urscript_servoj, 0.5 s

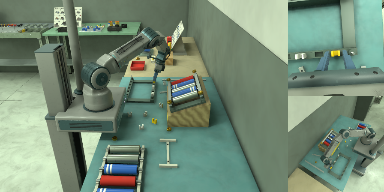R joints -44 68 33 64 -17 63 -110, 321 571 905, -30 0 -95, 1 100 0, 35. Torso joints 614. Base. Camera 401 -1125 1637, -8 89 -46, 100 8 -3
servoj([-0.7648, 1.1832, 0.5816, 1.1163, -0.3044, 1.0929, -1.9190])
rq_move(173)
set_torso([0.614])
set_base([0.000, 0.000, 0.0000])

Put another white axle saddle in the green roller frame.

servoj([-0.8098, 1.1295, 0.5157, 1.0531, -0.4401, 1.1144, -1.9905])
rq_move(153)
set_base([0.000, 0.000, -0.0004])
